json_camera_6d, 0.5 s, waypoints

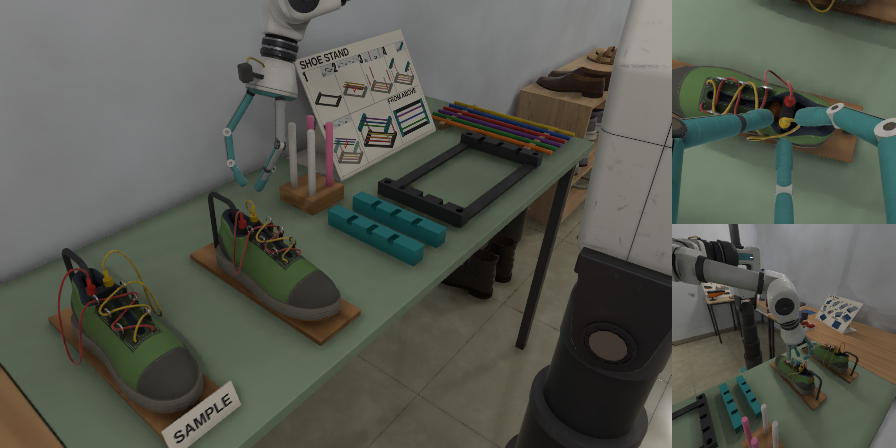R -138 -71 904, -21 96 20, -56 -29 78, 22, tips 0 -17 199, 15 9 200, -15 9 200. Camera 1419, 1 -84 -54
{"arm": {"position": [-0.138, -0.071, 0.904], "rotation": [-0.803, -0.055, -0.594, -0.557, -0.288, 0.779], "gripper": 0.022, "thumb": [0.000, -0.017, 0.199], "index": [0.015, 0.009, 0.200], "middle": [-0.015, 0.009, 0.200]}}

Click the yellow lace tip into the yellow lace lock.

{"arm": {"position": [-0.141, -0.067, 0.902], "rotation": [-0.785, 0.209, -0.583, -0.616, -0.365, 0.698], "gripper": 0.022, "thumb": [0.000, -0.018, 0.200], "index": [0.015, 0.009, 0.200], "middle": [-0.015, 0.009, 0.199]}}
